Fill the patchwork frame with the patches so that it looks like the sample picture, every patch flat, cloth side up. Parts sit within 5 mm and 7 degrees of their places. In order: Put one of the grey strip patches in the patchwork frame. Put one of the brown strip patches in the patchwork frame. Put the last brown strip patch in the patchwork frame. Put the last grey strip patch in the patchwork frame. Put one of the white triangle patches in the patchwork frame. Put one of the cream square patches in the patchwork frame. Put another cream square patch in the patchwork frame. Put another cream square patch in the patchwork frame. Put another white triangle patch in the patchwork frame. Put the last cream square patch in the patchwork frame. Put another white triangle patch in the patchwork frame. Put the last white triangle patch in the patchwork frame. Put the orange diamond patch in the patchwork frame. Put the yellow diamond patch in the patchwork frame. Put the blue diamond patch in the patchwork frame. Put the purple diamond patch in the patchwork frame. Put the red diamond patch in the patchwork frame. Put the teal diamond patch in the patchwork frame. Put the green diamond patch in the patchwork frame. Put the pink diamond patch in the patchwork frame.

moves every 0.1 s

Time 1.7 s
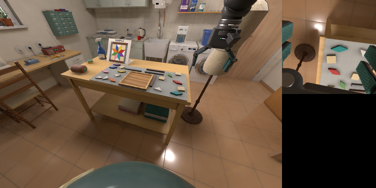C540 R580545354500600501412500547112e563452240 E528540

hold
B500500503
B500500510
B500500521
R499500501 B500500532
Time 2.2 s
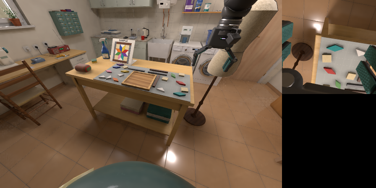C540 R580545354500600501412500547112e563452239 E528540

R498500501 B500500541
B500500550
B500500558
R499500501 B500500565
B500500570
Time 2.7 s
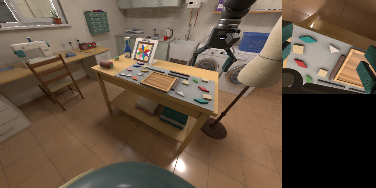C540 R579545354500600501412500547112e563452239 E528540

B500500575
B500500578
B500500580
R499500500 B500500579
B500500578
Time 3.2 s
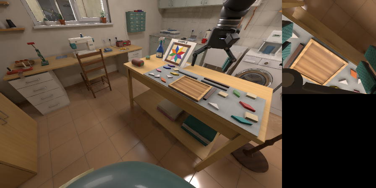C540 R579545355500600501412500547112e563452239 E528540

B500500575
B500500570
B500500564
B500500559
B500500551
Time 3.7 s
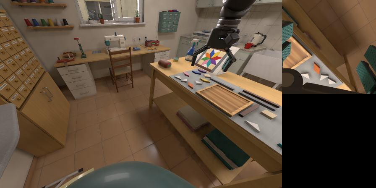C540 R579545355500600501412500547112e563452239 E528540

R501499499 B500500541
B500500531
B500500522
B500500511
R501500499 B503500502
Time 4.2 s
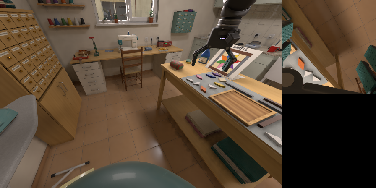C540 R580545354500600501412500547112e563452240 E528540

R501500499 B512500496
B523500493
B533500490
B543499487
B552499484
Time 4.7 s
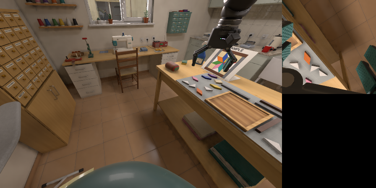C540 R580544354500600501412500547112e561452238 E528540

B558499484
B562499483
B565499482
B566499482
B564499482
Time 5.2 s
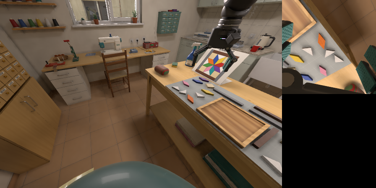C540 R580545354500600501412500547112e561452237 E528540

B559499483
B553499485
B544499488
B535500491
B524500495
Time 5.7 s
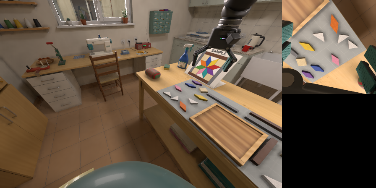C540 R580545354500600500412500547112e562452239 E528540

B512500496
hold
hold
hold
hold
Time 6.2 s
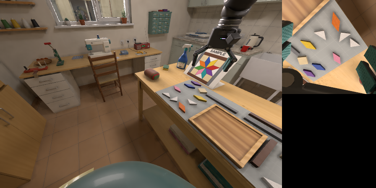C540 R580545354500600501412500547112e563452240 E528540

hold
hold
hold
hold
E497500
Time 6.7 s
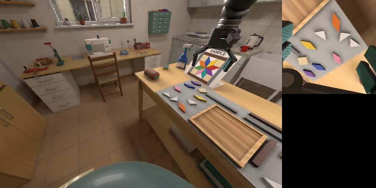C540 R580545354500600501412500547112e563452240 E528540

E480501
E451501
E417502
E388503
E372504
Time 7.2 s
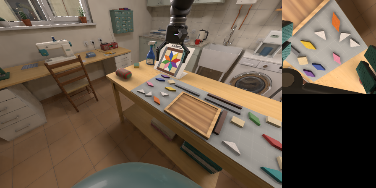C541 R540545371500600501402500519112e557452257 E511540

E371504
E386503
E415502
hold
hold
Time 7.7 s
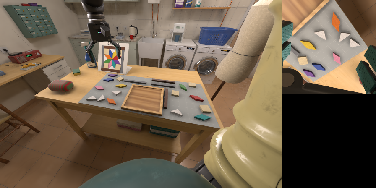C542 R457544368500600501407500463112e533452282 E479541

hold
hold
hold
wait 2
R503505509500495500460
R506512519500489500460
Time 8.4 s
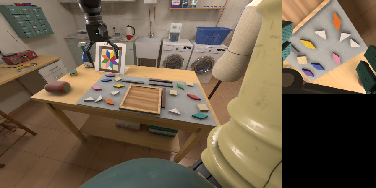C542 R456546371500600501410500457107e533452285 E478541

R509519529500487500460
R511522534500487500460
R512524537500487500460
R513526539500487500474
R513528541501487500500
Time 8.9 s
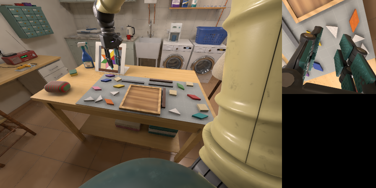C542 R462559390500600500423500436033e537458304 E478541

R513529540501487500500
R512530539501487500500
R512530538501487500500
R512532538501487500500
R512533536501487500500
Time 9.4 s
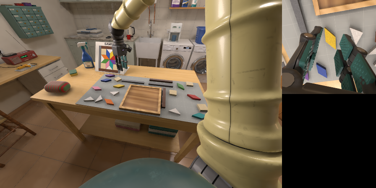C542 R469576412500600500442500419033e540469326 E478541

R511534535501487500500
R511536533500487500500
R510539531500487501500
R508540527501487501500
R507539520501487500500
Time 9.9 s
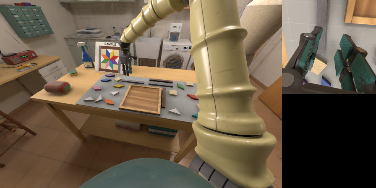C542 R474597428500600500464500407033e543483344 E478541

R504535514501487500500
R502529508501488500500e505518517
R501521503501489500500
R500511500501492500500
hold
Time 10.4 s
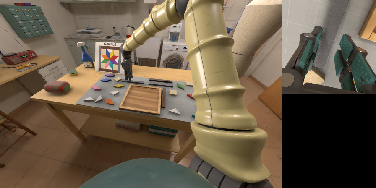C542 R475609432500600501482501402033e544492353 E478541

hold
R500499500
R500501501
R500507501
R500513501500501500500
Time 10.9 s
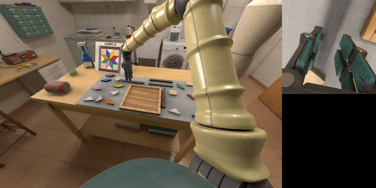C542 R475610432500600501482501402033e544492353 E478541

R500513501
R500510500
R500506499
R500503499
hold
